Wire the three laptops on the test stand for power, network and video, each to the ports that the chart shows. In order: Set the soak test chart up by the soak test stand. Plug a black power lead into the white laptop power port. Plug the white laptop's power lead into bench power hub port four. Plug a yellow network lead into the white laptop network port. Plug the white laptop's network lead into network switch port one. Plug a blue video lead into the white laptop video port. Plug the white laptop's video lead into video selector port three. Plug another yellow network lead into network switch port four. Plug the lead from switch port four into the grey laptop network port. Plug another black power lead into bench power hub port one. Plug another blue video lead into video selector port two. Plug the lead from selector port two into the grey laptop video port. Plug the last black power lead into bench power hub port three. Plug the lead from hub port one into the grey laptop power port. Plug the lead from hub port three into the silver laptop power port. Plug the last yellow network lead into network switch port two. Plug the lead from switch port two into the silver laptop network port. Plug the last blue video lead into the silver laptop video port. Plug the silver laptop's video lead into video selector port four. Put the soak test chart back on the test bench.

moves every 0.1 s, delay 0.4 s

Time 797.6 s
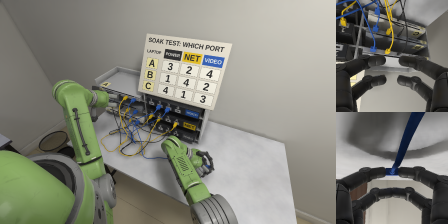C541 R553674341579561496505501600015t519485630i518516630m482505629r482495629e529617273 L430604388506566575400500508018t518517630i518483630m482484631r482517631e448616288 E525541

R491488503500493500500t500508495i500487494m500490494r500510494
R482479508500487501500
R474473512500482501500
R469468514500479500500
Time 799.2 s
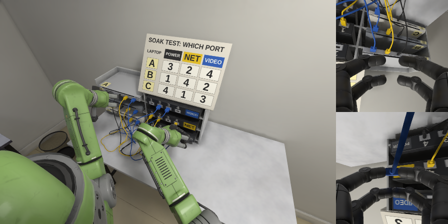C541 R516636360555563554430501571015t519485630i518516630m482506630r482495629e521613263 L430604388506566575400500508018t518517630i518483630m482484631r482517631e448615288 E525541

R510510530502496499500m500478483
R513511524t501517488
R510509515502499500500
R506505506
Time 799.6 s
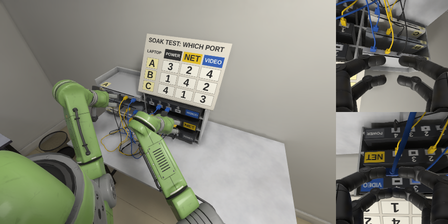C541 R503623370535563569411501545014t519486630i518516630m482506629r482495629e519609266 L430604388506566575400500508018t518517630i518483630m482484631r482517631e448616288 E525541

R503502500t500514491i500479488m500482488r500517488
R501500498t499510493i500485492m500487492r500512492
Rt499508495i500488494m500490494r500509494
hold
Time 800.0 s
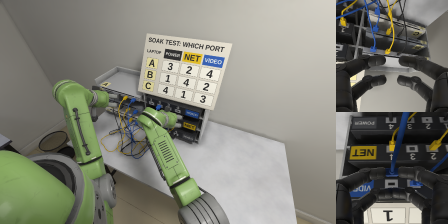C541 R506627381533562572409501541014t519485630i518516630m482506629r482495629e521608270 L430604388506566575400500508018t518517630i518483630m482484631r482517631e448615288 E525541

hold
hold
R502499501501500500500
R503498503503500499500
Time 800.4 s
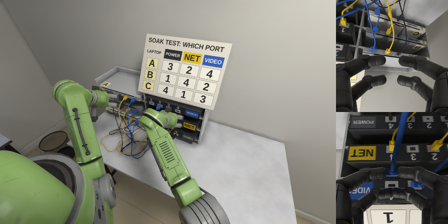C541 R507627381533561572409501541014t518485630i518516630m482506629r482495629e521609271 L430604388506566575400500508018t518517630i518483630m482484631r482517631e448615288 E525541

R505497506504500498500
R506496507505500498500
R506495508
R505496506
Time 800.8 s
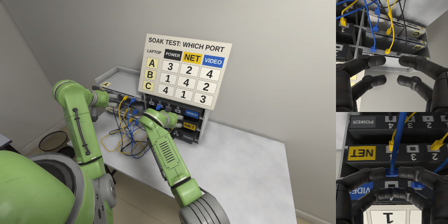C541 R507627381533561572409501541015t518485630i518516630m482505629r482495629e521609271 L430604388506566575400500508018t518517630i518483630m482484631r482517631e448615288 E525541

R503496504501500500500
R502497502t500509495i500486493m500489493r500511494
hold
hold
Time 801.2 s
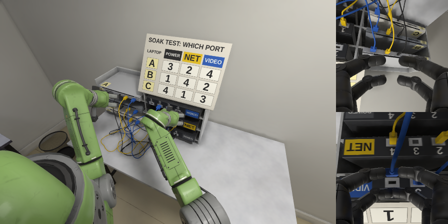C541 R509626385534556575409501541015t518485630i518516630m482505629r482495629e522609272 L430604388506566575400500508018t518517630i518483630m482484631r482517631e448615288 E525541

hold
R501495500
R502491501500500501500
R502491501
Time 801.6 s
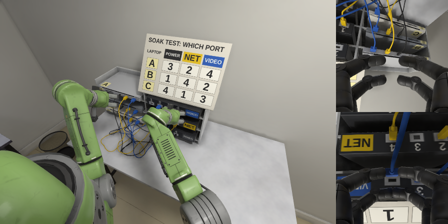C541 R510625387535555576409500541015t518485631i518516630m482505629r482495629e522608273 L430604388506566575400500508018t518517630i518483630m482484631r482517631e448615288 E525541

R502495501
R503497502
R503498502
R502499502
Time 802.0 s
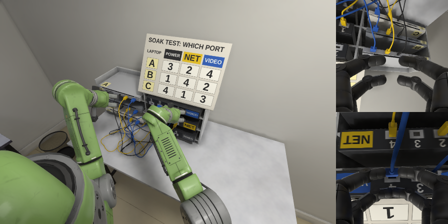C541 R510623388534556576409500541015t518485631i518516630m482505629r482495629e522607273 L430604388506566575400500508018t518517630i518483630m482484631r482517631e448615288 E525541

R502500502501500500500t501510495i500485493m500487493r500512494
R502499501503500499500t501512494i500482491m500485491r500514492
R503499500505500498500t500514492i500480488m500483488r500517489
R503499500504500498500t500515491i500478487m500481486r500519487
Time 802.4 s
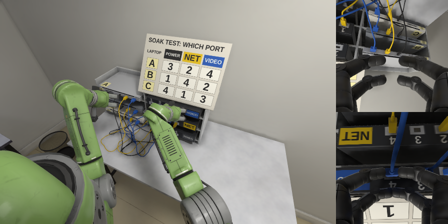C541 R511622389534556576409500541015t518485630i518516630m482505629r482495629e522606274 L430604388506566575400500508018t518517630i518483630m482484631r482517631e448616288 E525541

Rt500517490i500475485m500479484r500521485
Rt500518488i500473482m500477481r500523482
hold
R502499501502501500500t499519487i500472481m500475480r500523481
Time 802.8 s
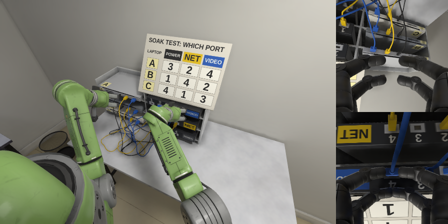C541 R511622390535553578409500541014t519486630i518516630m482505630r482495629e522608274 L430604388506566575400500508018t518517630i518483630m482484631r482517631e448616288 E525541

R502499500507501497500i500471480m500475479r500524480
R502499500511501495500
R502499501510500496500
R503498503507500497500
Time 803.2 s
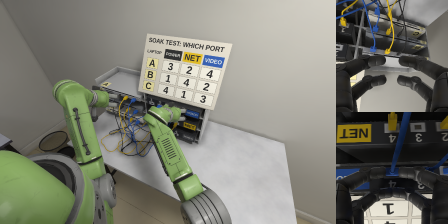C541 R511622390535551578409500541014t519486631i518516630m482505630r482495629e522608273 L430604388506566575400500508018t518517630i518483630m482484631r482517631e448615288 E525541

R504497504508501496500
R504497505510501495500
R504497506512501495500
R505496507513501495500
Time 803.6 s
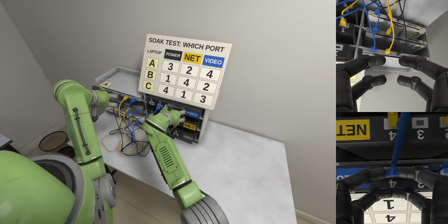C541 R511622390537540584409500541014t517486630i518516630m482505630r482495629e522613271 L430604389506566575400500508018t518517630i518483630m482484631r482517631e448616289 E525541

R505497507513501495500
R505498508511501495500
R505499508507502497500
R505500509
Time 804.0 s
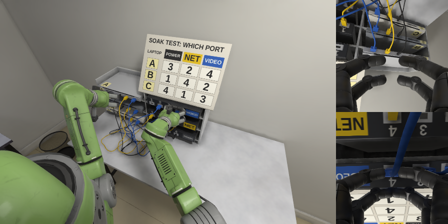C541 R511622391539529587409500541014t517485631i518515630m482505630r482495629e523617269 L430604389506566575400500508018t518517630i518483630m482484631r482517631e448616289 E525541

R506499509
R507498509
hold
R506497509
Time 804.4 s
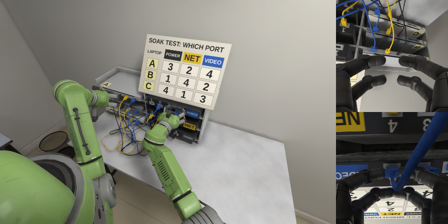C541 R512621391540515590409501540014t517485630i518516630m482505630r482495629e523620268 L430604389506566575400500508018t518517630i518483630m482484631r482517631e448616290 E525541

R505498507498501502500
R504498506495501503500
R503499505496501502500
hold
hold
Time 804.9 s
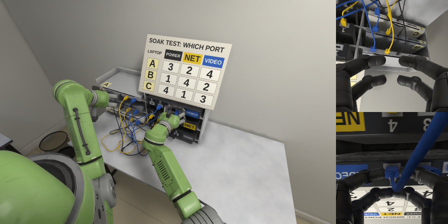C541 R512621392540515590409501541015t517485630i518516630m482505630r482495629e523620268 L430604389506566575400500508018t518517630i518483630m482484631r482517631e448616290 E525541

R502499502t501516491i500477487m500480485r500520486
R501499500t500506498i500491497m500492496r500508496
R501499500t500499500i500499500m500499500r500500501
Rt500498500i500501500m500501500r500499500
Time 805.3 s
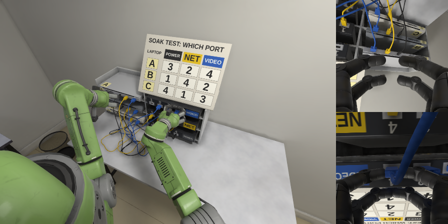C541 R512621391540522589409501541015t517485630i518516630m482505630r482495629e523618269 L430604389506566575400500508018t518517630i518483630m482484631r482517631e448616289 E525541

Rt500498499i500502500m500501499r500499499
Rt500498500i500503500m500502499r500498499
Rt500497500i500504500m500502499r500498499
R501498499t500498500i500504501
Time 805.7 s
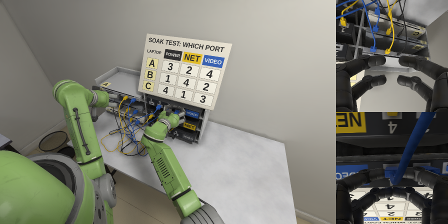C541 R511621390540521589409500541016t517484631i518516630m482506631r482494631e522619267 L430604389506566575400500508018t518517630i518483630m482484631r482517631e448616288 E525541

R499497495t500501500i500505501
R496497491t500503499
R493496485498500501500t500503500i500503501
R491494480494501503500t500501500i500501501
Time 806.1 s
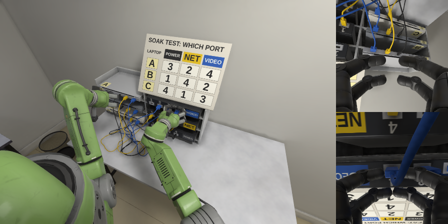C541 R512621390540521589409500541020t517481630i518517629m482508630r482492630e522619267 L430604388506566575400500508018t518517630i518483630m482484631r482517631e448616288 E525541

R491489478488501506500i500498500m500506500r500494500
R491487478481500509500i500496500m500507501r500492501
R491485478477500510500t501500500i500495500m500506501
R491485479477500510500i500497500
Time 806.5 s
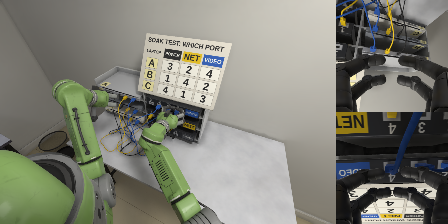C541 R509620386540524589409500541022t517483630i518522630m482509630r482491629e522619265 L430604388506566575400500508018t518517630i518483630m482484631r482517631e448615288 E525541

R493487483480500509500
R496491487485500506500
R498495493491500503500
hold
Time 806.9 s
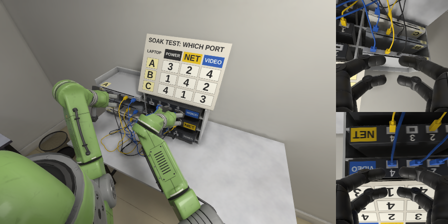C541 R506617378537547580409500541019t518483630i518518631m482515630r482485630e520613266 L430604388506566575400500508018t518517630i518483630m482484631r482517631e448616288 E525541

R500499498
hold
R500499499t500497500i500502500m500503500r500497500
R499501502t500494500i500505500m500506500r500494500
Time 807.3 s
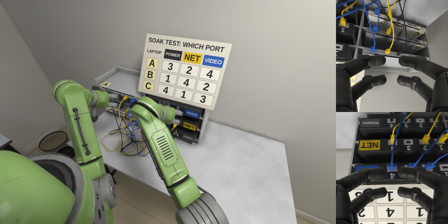C541 R503614372531566568409501541018t518483630i518517631m482516631r482484630e519604269 L430604388506566575400500508018t518517630i518483630m482484631r482517631e448615288 E525541

R496503506501500500500
R491507511
R487509516502500500500
R486509519
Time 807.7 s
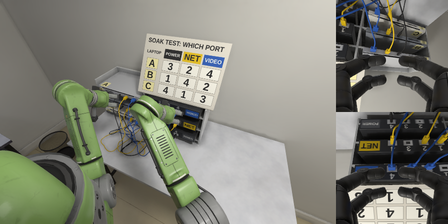C541 R503614373531567568409501541021t518482630i518518631m482518631r482482630e519603270 L430604388506566575400500508018t518517630i518483630m482484631r482517631e448616288 E525541

R487508518502500500500
R490506513
R493503508
R497500503501499500500
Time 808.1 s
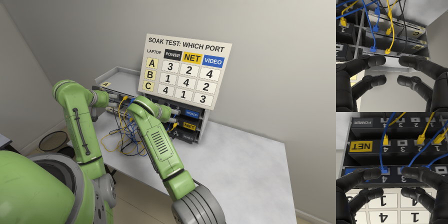C541 R499616377532566568409501541029t518477630i518522631m482522631r482478630e516601273 L430604388506566575400500508018t518517630i518483630m482484631r482517631e448616288 E525541

hold
R501499498501500500500
hold
hold
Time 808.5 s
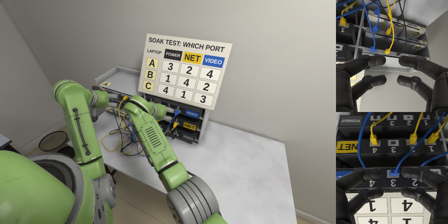C541 R495619384532565569409501542029t518477630i518522631m482522631r482478630e513597277 L430604388506566575400500508018t518517630i518483630m482484631r482517631e448616288 E525541

R503501503501500499500
R505503507503500499500
R507505512505500498500
R508507514506500497500
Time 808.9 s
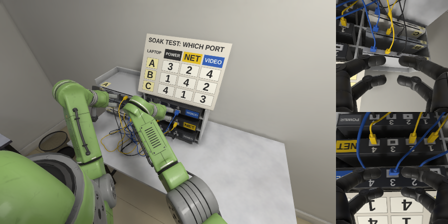C541 R494619384532564570409500541029t518477630i518522631m482522631r482478630e513598277 L430604388506566575400500508018t518517630i518483630m482484631r482517631e448615288 E525541

R508506513505500498500
R506504509504499499500
R503501504503499499500
Rt500501501
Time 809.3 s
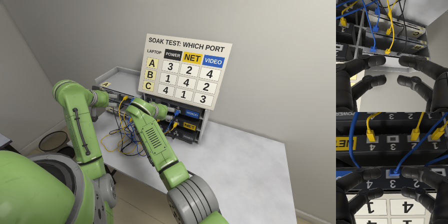C541 R496621388533561572409501542029t518477630i518522631m482522631r482478630e514598278 L430604388506566575400500508018t518517630i518483630m482484631r482517631e448615288 E525541

hold
hold
hold
hold
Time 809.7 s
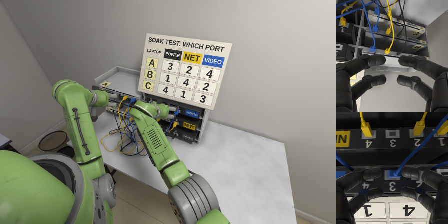C541 R498623393535556575409501541029t518477630i518522631m482522631r482478630e514599279 L430604388506566575400500508018t518517630i518483630m482484631r482517631e448615288 E525541

Rt500505500i500495500m500495500r500505500
hold
Ri500495500m500495500r500505500
Rt500503500i500495500m500495500r500505500
Ri500499500m500495500r500505500
Rt500503500i500501500m500495500r500505500
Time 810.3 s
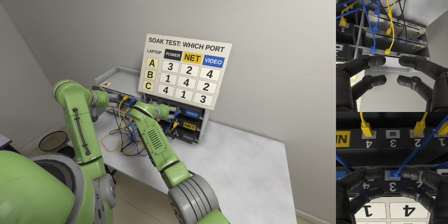C541 R498623393535555576409501541023t518481631i518520631m482520631r482480630e514600279 L430604388506566575400500508018t518517630i518483630m482484631r482517631e448615288 E525541

R501499498t500503500m500495500r500505500
Rt500504500m500495500r500505500
Rt500504500m500495500r500505500
Rt500504500m500495500r500505500
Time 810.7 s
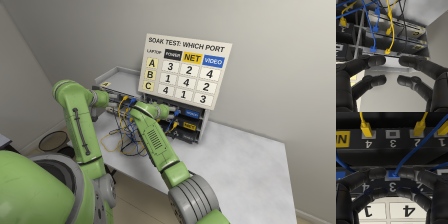C541 R498623393535555576409501541015t518485631i518516631m482514631r482486630e514600279 L430604388506566575400500508018t518517630i518483630m482484631r482517631e448615288 E525541

Rt500504500m500495500r500505500
Rt500499500i500499500m500499500r500501500
Rt500505495i500488494m500490493r500510493
Rt500513490i500478487m500480484r500520485
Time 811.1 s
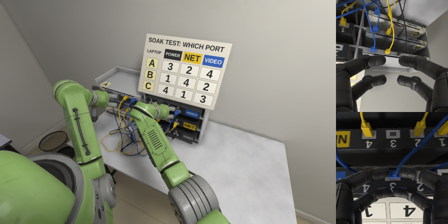C541 R499623393535555576409501541013t518489631i518517631m482509631r482491630e514600279 L430604388506566575400500508018t518517630i518483630m482484631r482517631e448615288 E525541

R501499500t500517488i500475484m500476481r500523482
R502499502t500517487i500475483m500476481r500524481
R503498505t500519486i500474482m500475479r500525480
R504498507
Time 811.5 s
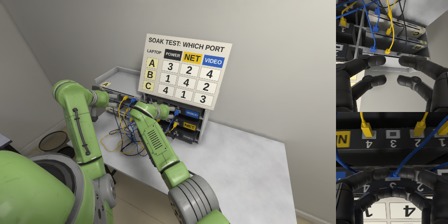C541 R499623393535555576409501541009t518491630i518515630m482506630r482494630e514600279 L430604388506566575400500508018t518517630i518483630m482484631r482517631e448615288 E525541

R503498508
R503499509
R502499508
R503499508
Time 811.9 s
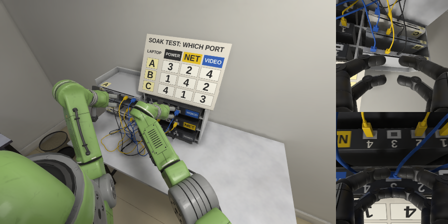C541 R499623393535556575409501541008t518491630i518514629m482505629r482495629e514599280 L430604388506566575400500508018t518517630i518483630m482484631r482517631e448616289 E525541

R503498508i500477486m500474479
R504497509
hold
R502496509
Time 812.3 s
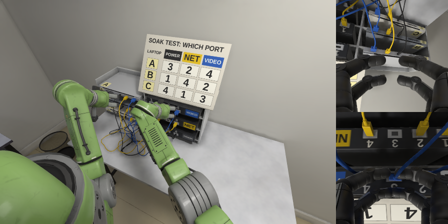C541 R500624395535556575409502541005t518491630i518512627m482505629r482495629e514598282 L430604389506566575400500508018t518517630i518483630m482484631r482517631e448616289 E525541

R501497506
R501497504
hold
R500497504
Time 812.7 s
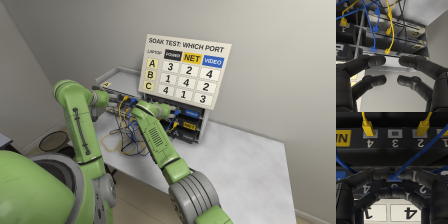C541 R500624395535556575409502541005t518491630i518511627m482505630r482495629e515599282 L430603389506566575400500508018t518517630i518483630m482484631r482517631e448616290 E525541

Rt500512493i500481488r500526479
Rm500473478
Rt500513492i500481487
Rm500474479
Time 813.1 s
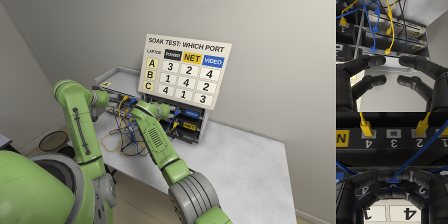C541 R499624394535556575409502541000t518497626i518507626m482505630r482495629e515599281 L430604389506566575400500508018t518517630i518483630m482484631r482517631e448616288 E525541

R502497501t500506496i500488492m500482486r500518486
R501497500t500493502i500501500m500500496r500500496
R501497499t500484504i500512504m500514501r500487501
Rt500484504i500514504m500515501r500485501
Rt500485504i500514504r500488502
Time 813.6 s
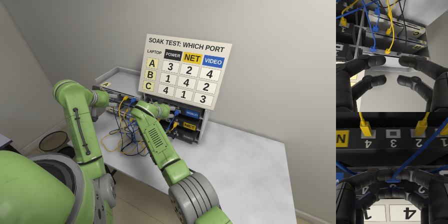C541 R499624394534556576409501541000t518497627i518507627m482505630r482495630e515599281 L430604389506566575400500508018t518517630i518483630m482484631r482517631e448616289 E525541

Ri500510503
Rt500498500i500503501
R501499498t500499501i500499500
R499499495500500500500
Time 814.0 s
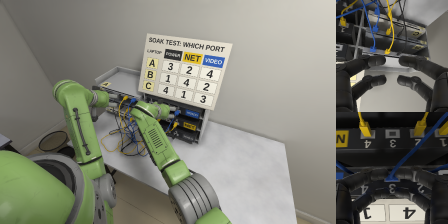C541 R499624394535556576409501541014t518484630i518514629m482514630r482485630e515599280 L430604388506566575400500508018t518517630i518483630m482484631r482517631e448616288 E525541

R497498490
R494495483499500501500
R491491477498500501500t500501500
R486483470495500502500t500501499
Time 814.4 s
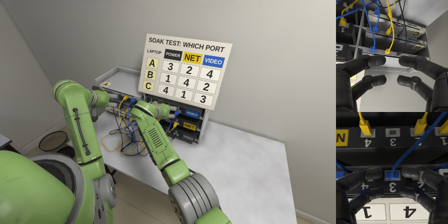C541 R499623394535555576409501541027t518479630i518522631m482520631r482480630e515599280 L430604388506566575400500508018t518517630i518483630m482484631r482517631e448616288 E525541

R484478465492500504500
R487479470492500504500
R491486479493500502500
R495492489496501501500
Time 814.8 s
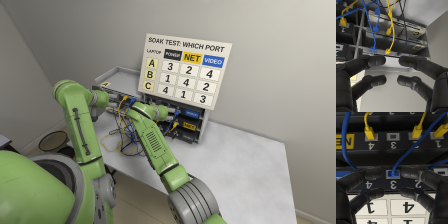C541 R496621388534557575409500541026t518479631i518521631m482520631r482480630e514601276 L430604388506566575400500508018t518517630i518483630m482484631r482517631e448615288 E525541

hold
hold
R501499498
R502498497500499500500 L501498498
